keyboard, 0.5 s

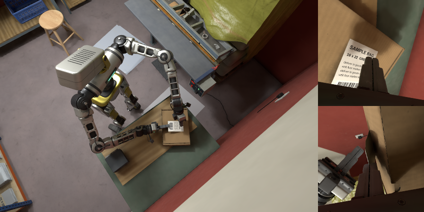R 61 1308 298, 97 10 20, -10 100 0, 0. L 155 1285 304, 20 85 -49, 32 -53 -78, 0. Base. Camera 2233, 0 95 33, 100 0 0

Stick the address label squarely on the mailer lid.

L> d1 f7 z5
